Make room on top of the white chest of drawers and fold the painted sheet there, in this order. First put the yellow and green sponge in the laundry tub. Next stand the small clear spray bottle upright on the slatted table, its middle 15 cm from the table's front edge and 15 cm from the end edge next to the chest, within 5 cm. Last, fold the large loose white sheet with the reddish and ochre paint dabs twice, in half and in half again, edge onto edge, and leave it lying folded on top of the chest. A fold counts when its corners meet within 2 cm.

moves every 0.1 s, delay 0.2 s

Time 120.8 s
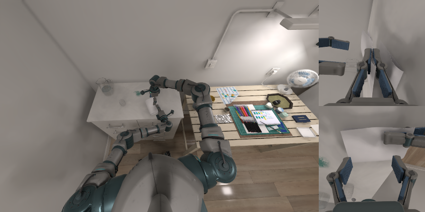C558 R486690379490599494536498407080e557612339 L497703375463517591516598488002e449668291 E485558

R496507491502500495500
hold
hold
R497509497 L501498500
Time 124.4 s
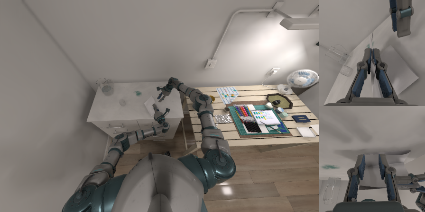C558 R502703393448583479536498407027e567634337 L491695373463506593560578518002e441672288 E485558

R499498498
hold
hold
hold
R499498498
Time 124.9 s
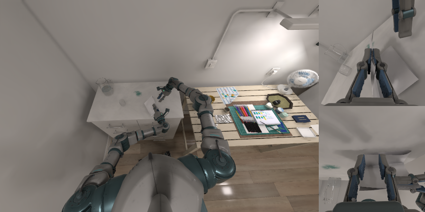C558 R502703393448583479536498407027e567634337 L491695373463506593561577520002e441672287 E485558

hold
R499498497
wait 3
R495498498499501503500
R490498498498502507497
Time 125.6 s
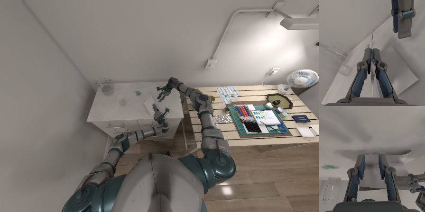C558 R502703392448583478536498407027e567634337 L491695373463506593561577520002e441672287 E485558

R486500497497503511500
R482500497496504514496
R481501497495504515500
R482500497495504514500
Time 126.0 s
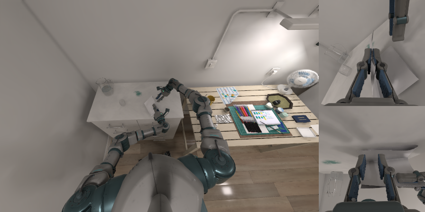C558 R498704392438575477533499406023e565637336 L491695373463506593561577520002e441672287 E485558

R485501496496503512500
R489502496498502509500
R491505496499501505500
R492508495
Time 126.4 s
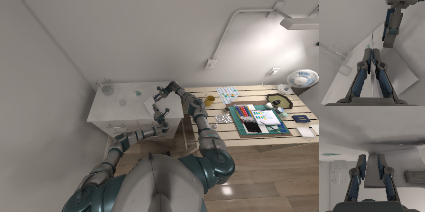C558 R491705392423560476528498404023e560644334 L491695373463506593561577520002e441672287 E485558

R493509495
R495508495
R497504495 L498500499497499502500
L496502500493498504500
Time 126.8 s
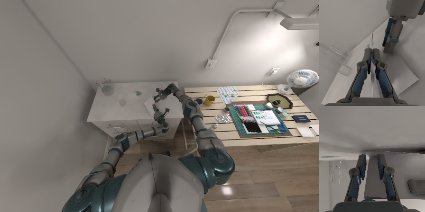C558 R488709391421557476528498404023e553647333 L491695373463506593561577520002e441672287 E485558

L495504500489496505500
L495506500486496507500
L495508500484497509500
L494509499484498509500
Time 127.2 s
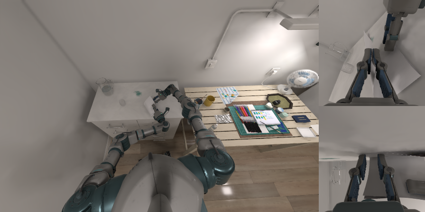C558 R487710391421557476528498404023e551648333 L489697373459514590555582512002e442672288 E485558

L494510498485501510500
L495510498485504510500
L496510498486505510500
L496511498487504510500
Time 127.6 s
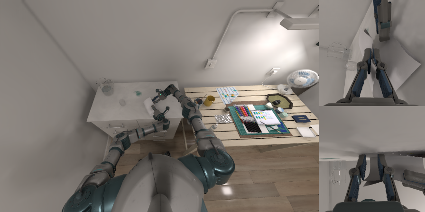C558 R487710391421557476528498404023e551648333 L487702373455528585542591492002e443670289 E485558

L497513498489504511500
L499515498492505510500
L499514498495504508500
L499511498496503507500
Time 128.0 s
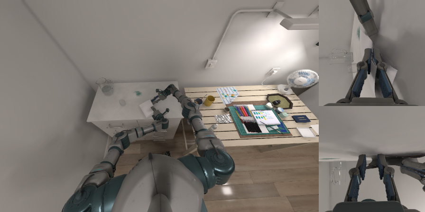C558 R487711391421557476528498404023e551648333 L486708373456536582525593473002e442669290 E485558

L499506499
hold
hold
hold
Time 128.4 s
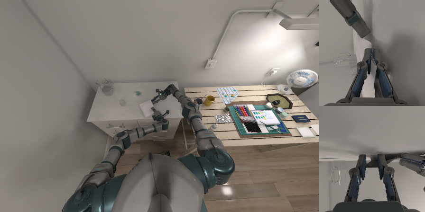C557 R487710392421557476528499404023e550648334 L486711374455534583516594470002e443669291 E485558

hold
R502494499 L499498498501499497500
R504490500 L498490498504498494500
R506486501 L498483499508497491500
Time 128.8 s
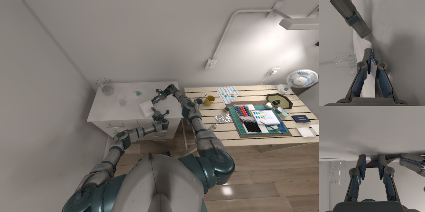C557 R487710392421557476528498404023e550648334 L486710374455534583516594470002e443669291 E485558

R507482501 L497479497511496490500
R507481500 L497481496513495490500
R506483499 L496485497513495489500
R504486499 L495487497513496489500
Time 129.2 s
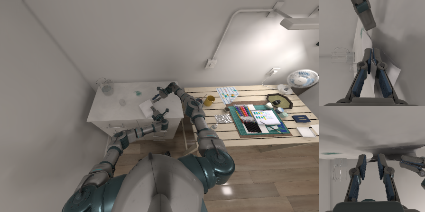C558 R490705393422557476528498404023e556646334 L485704372456530585530594482002e441669290 E485558

R502489499 L494488496514496489500
R500493497 L493488495514496490500
R499496496 L493488495514497490500
R493498494501500498500 L492490495514498491500
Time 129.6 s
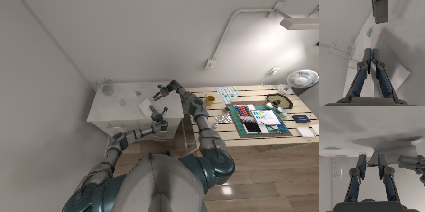C558 R492700393422557476528498404023e560643334 L483699371454521587546589503002e439671288 E485558

R486498490501499496500 L492492495513498492500
R480497487502498495500 L493493495510498493500
R478497485502498494500e495491503 L495494496507499495500
R480498487502499494500 L497496498
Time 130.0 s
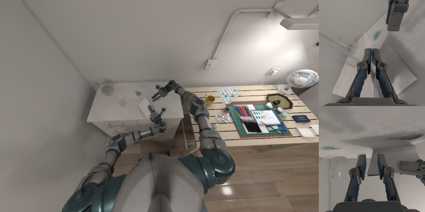C558 R488700391424560476529498404023e562642335 L480696370454510588557579521002e436673286 E485558

R486497490501499496500 L498498498502500499500
R493498494501499498500
L500499499500500500500
hold
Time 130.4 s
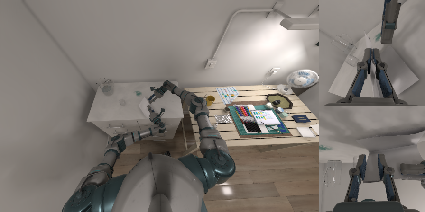C558 R481700387429566476531498405023e561639336 L480695369454507588560576525002e435674286 E485558

hold
R489501495499500501500 L499498499
R479504492499499502500
R480513492500499502500
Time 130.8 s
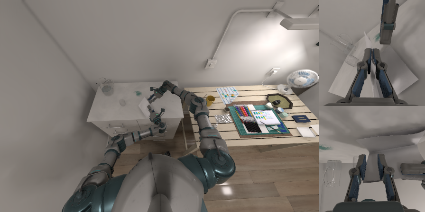C558 R480700387429567476531499405023e561639336 L480695369454507588559576525002e435674286 E485558

R488520495500500502500
R495520497
R499514498500500500500
R500507498
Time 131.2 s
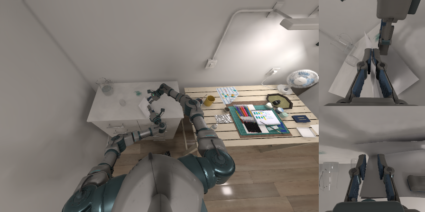C558 R473707385427564474532498405023e553643335 L480695369453507588560576525002e435674286 E485558

hold
hold
hold
hold
hold
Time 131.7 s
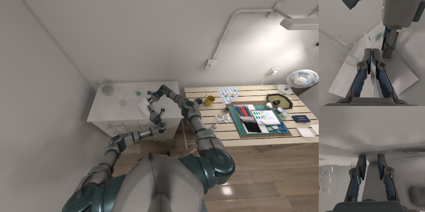C558 R473710385428564474532498405023e549646333 L480695369454507588559576525002e435674286 E485558

R500499497
R501499498500502500500 L498500499498500501500
R502499499500503500500 L497501500495500503500
R503499500500504500500 L496503501492501504500
R504499500500505500500 L495505502490502505500
R504499500500506500500 L495506501489502506500
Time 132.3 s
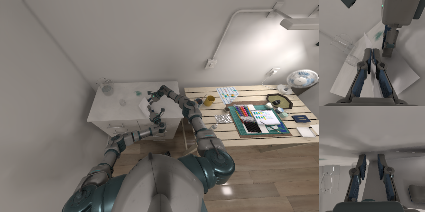C557 R473710385427564476530498405023e551646334 L479696370453509588558579522002e435673286 E485558

R504499500500505500500 L495506500488501507500
R503499500500504500500 L495506500487502507500
R502499500500504499500 L495506500488503507500
R501499500 L496507499489504508500
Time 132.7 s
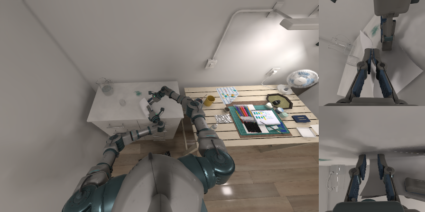C557 R475710386425564482522498403023e557646334 L478699371454519587550586507002e433672287 E485558

L497507498489504508500
L497507498488503508500
L496507498489503508500
L496508498491503507500
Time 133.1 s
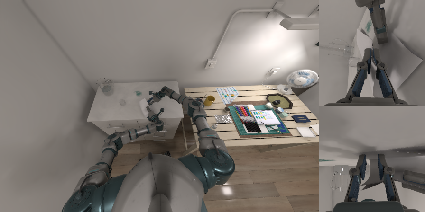C557 R475710387425564484519498402023e559646334 L476702371456529585539591490002e430670288 E485558

L497509498493503507500
L498510498494503508500e501493507
L499511498495503507500e502489510
L499509499496503506500e503491508
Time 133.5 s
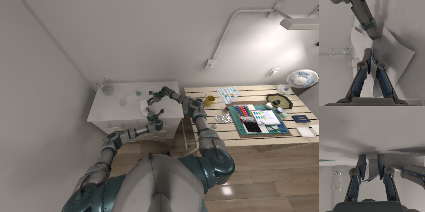C557 R476710387425564484519498402023e559646334 L475706370456535583528593475002e430669289 E485558

L499507499497502504500e503493505
L499504499498501502500
hold
hold
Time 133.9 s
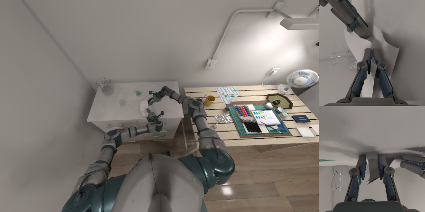C557 R476710387425564484519498402023e559646334 L475710370456535583517594469002e430665292 E485558

hold
hold
R503494500
R506489502501499497503
R508487504502498493500
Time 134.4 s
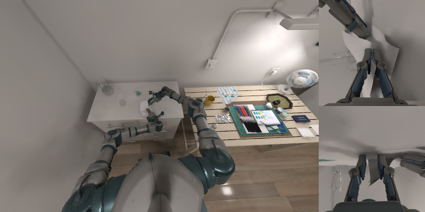C557 R476710387425564484519498402023e559646334 L475710370456535582516594469002e431665293 E485558

R510487505503497489500
R509482505503495486500
R507476504504494484503
R504470502505494484500
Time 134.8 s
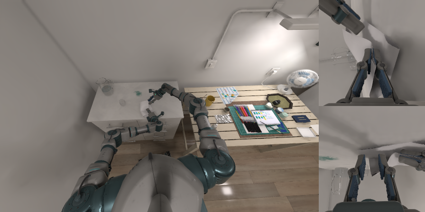C557 R480706389434573484523499403026e560640336 L475710370456535582516594469002e430665293 E485558

R499466499505494484505
R494469494505494484500
R490476490505494484512
R485486485505494484500
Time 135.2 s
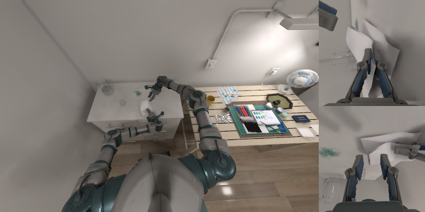C557 R481693390454588484531499405034e557627339 L475710370456535582516594469002e430665293 E485558

R480494481506494484516
R477500478506495484500
R477503476506495484524e463488494
R478509473506495487500
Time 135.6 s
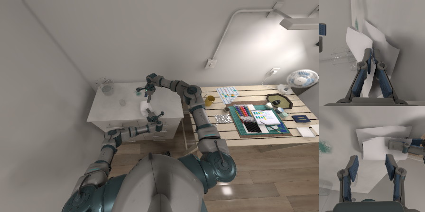C557 R474689383478597489540499408058e547617339 L475710370456535582516594469002e430665293 E485558

R480515470506495489523
R485515474504497492500
R491512481502498495500
R496506490501499497500
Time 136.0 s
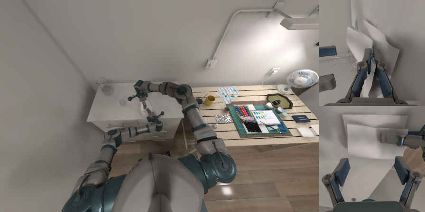C557 R466694372497600497546498411088e535613337 L475710370456535583516594469002e431665293 E485558

hold
hold
hold
hold
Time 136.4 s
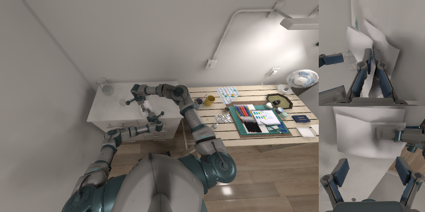C557 R464696368501600498547498412088e531613336 L475710370456535583516594469002e431665293 E485558

hold
R501500500
hold
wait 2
R502499500500504500500
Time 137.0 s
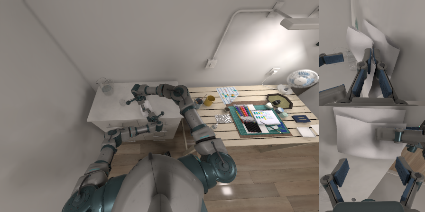C557 R464697369501600498547498412088e531614336 L475710370456535583516594469002e431665293 E485558

R504500501500508500500
R505502501500512501500
R505503501500514501500
R504506500500511500500
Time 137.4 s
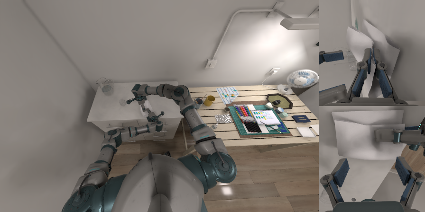C557 R465697369501600498539498408088e532614336 L475710370456535583516594469002e431665293 E485558

R501510499500506500500
R497513497500499500500
R493513496501494500500
R491512495501492499500
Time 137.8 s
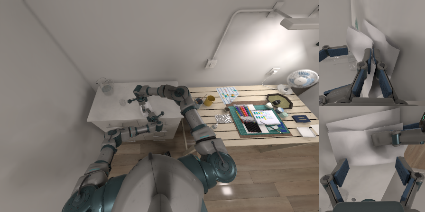C557 R466701369500600498527498404088e532615337 L475710370456535582516594469002e431665293 E485558

R491511494500492499500
R491509494500492500500
R492508495500493500500
R495505497
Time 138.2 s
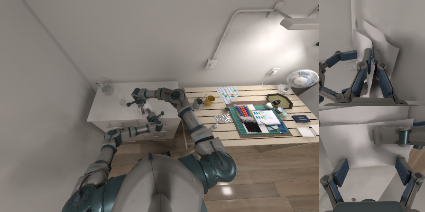C557 R463707368501600498538498407089e528620335 L475710370456535582516594469002e431665293 E485558

hold
hold
hold
R497505497500499501500
R495510496500498501500
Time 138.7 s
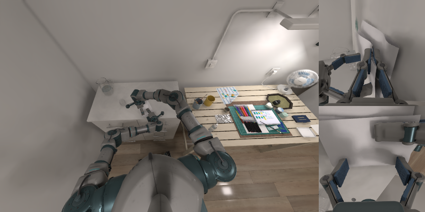C557 R461709367501600498542498409089e526622334 L475710370456535582516594469002e431665293 E485558

R494512496
R495511496500500500497
R497508497501500500508
hold
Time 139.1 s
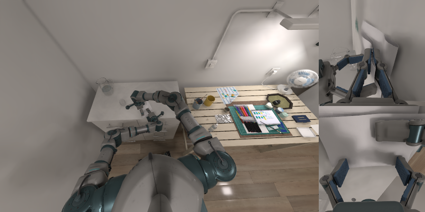C557 R460712366501600498544498410089e524624334 L475710370456535583516594469002e430665293 E485558

hold
hold
hold
hold
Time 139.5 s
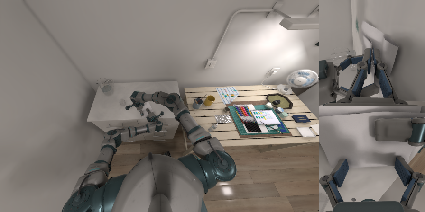C557 R459713366502600498544498410090e523625333 L474710371456535583516594469002e430665293 E485558

R498493498500500501508
R498481499500501502504
R501473502499501503500
R505470506497502506490
R508474510495503510489
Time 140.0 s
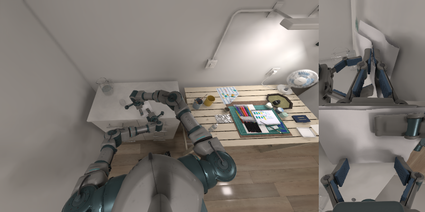C557 R459708366500600498544498410085e525623334 L475710370456535582516594469002e431665293 E485558

R510480513494504514483
R511483515493504516500
R511484516493504516484
R511487516493505516500
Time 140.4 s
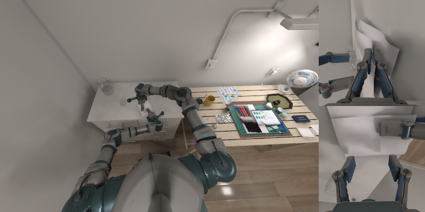C557 R462698371483598492539499408061e536618338 L475710370456535582516594469002e431665293 E485558

R512491515493505516488
R513496513494504516500
R513499513495504516491
R514503512495504516500
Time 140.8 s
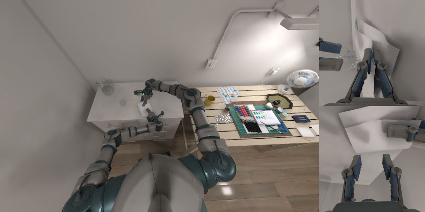C557 R467693378459590484533498406041e549622339 L475710370456535582516594469002e431665293 E485558

R515505511495504516491
R514506510496503516500
R513506510496503515496
R511505508497503512500
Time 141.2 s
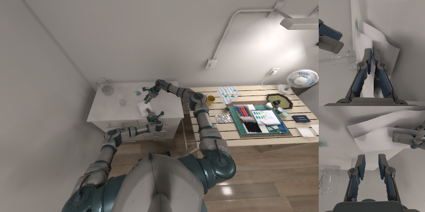C557 R473695384438576481528498404025e559631338 L475710370456535582516594469002e431665293 E485558

R507503505498502508500
R503501502499501504500
hold
hold
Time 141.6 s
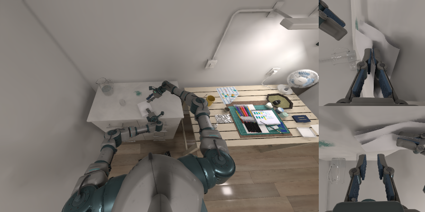C557 R477697388426564480524499403022e563639336 L475710370456535582516594469002e430665293 E485558

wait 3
R499498498
hold
hold
R499509497
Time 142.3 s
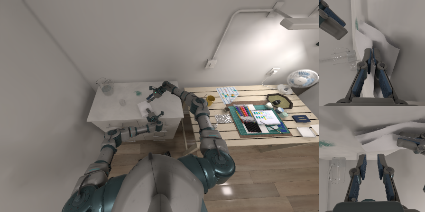C557 R477697387426564480524499403022e563640336 L475710370456535582516594469002e430665293 E485558

R499518496
R498520497
R498516498
R499516498
